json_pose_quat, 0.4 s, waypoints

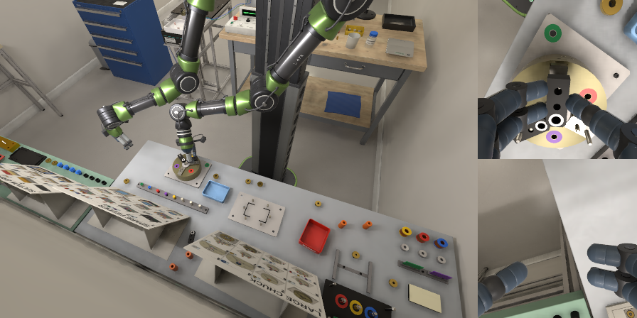R 486 -554 951, 0 0 -100, 9 100 0, 50, tips 0 -34 131, 12 33 132, -12 33 132. L 389 -199 950, 0 0 -100, 81 59 0, 15, tips 0 16 144, 12 -16 146, -12 -15 145. Base. Camera 798 337 1808, -48 -32 -81, -50 86 -4
{"right": {"position": [0.486, -0.554, 0.951], "rotation": [0.001, 0.043, 0.999, 0.001], "gripper": 0.050, "thumb": [0.000, -0.034, 0.131], "index": [0.012, 0.033, 0.132], "middle": [-0.012, 0.033, 0.132]}, "left": {"position": [0.389, -0.199, 0.950], "rotation": [0.001, 0.453, 0.891, 0.001], "gripper": 0.015, "thumb": [0.000, 0.016, 0.144], "index": [0.012, -0.016, 0.146], "middle": [-0.012, -0.015, 0.145]}, "base": [0.000, 0.000, 0.000]}

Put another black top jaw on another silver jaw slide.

{"right": {"thumb": [0.000, -0.035, 0.131]}, "left": {"position": [0.389, -0.199, 0.945], "gripper": 0.001, "thumb": [0.000, 0.008, 0.142], "index": [0.012, -0.009, 0.143], "middle": [-0.012, -0.007, 0.142]}}
